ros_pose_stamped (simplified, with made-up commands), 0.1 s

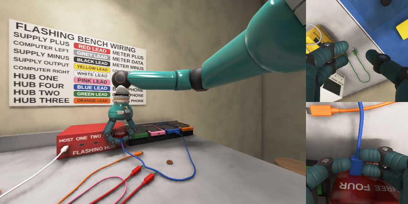R 521 -249 35, 2 1 -100, 18 98 2, 10, tips 0 -16 129, 12 10 130, -12 12 131. L 336 435 235, 19 9 -98, -44 90 0, 24, tips 0 21 146, 12 -20 147, -12 -20 147. Base. Head -45 0. Camera 163 -64 188, 71 -71 0, -71 -71 0
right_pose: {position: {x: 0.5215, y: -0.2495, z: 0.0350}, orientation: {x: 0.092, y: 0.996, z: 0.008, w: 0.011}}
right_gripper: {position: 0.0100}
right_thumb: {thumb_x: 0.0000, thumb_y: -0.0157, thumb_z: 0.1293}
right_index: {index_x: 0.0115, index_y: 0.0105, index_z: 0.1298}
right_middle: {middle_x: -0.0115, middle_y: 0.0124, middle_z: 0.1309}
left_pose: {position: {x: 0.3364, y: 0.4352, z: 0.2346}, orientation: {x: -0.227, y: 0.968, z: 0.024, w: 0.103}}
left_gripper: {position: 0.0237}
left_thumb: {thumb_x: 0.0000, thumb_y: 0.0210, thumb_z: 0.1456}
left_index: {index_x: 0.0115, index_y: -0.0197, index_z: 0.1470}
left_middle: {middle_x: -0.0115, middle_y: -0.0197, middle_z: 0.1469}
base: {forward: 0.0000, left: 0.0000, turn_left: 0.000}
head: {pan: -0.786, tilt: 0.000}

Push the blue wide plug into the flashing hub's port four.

right_pose: {position: {x: 0.5192, y: -0.2478, z: 0.0355}, orientation: {x: 0.091, y: 0.996, z: 0.008, w: 0.009}}
right_gripper: {position: 0.0000}
right_thumb: {thumb_x: 0.0000, thumb_y: -0.0090, thumb_z: 0.1254}
right_index: {index_x: 0.0115, index_y: 0.0067, index_z: 0.1276}
right_middle: {middle_x: -0.0115, middle_y: 0.0059, middle_z: 0.1278}
left_pose: {position: {x: 0.3357, y: 0.4356, z: 0.2346}, orientation: {x: -0.227, y: 0.968, z: 0.023, w: 0.103}}
left_gripper: {position: 0.0236}
left_thumb: {thumb_x: 0.0000, thumb_y: 0.0213, thumb_z: 0.1457}
left_index: {index_x: 0.0115, index_y: -0.0192, index_z: 0.1465}
left_middle: {middle_x: -0.0115, middle_y: -0.0196, middle_z: 0.1470}
base: {forward: -0.0001, left: 0.0000, turn_left: 0.000}
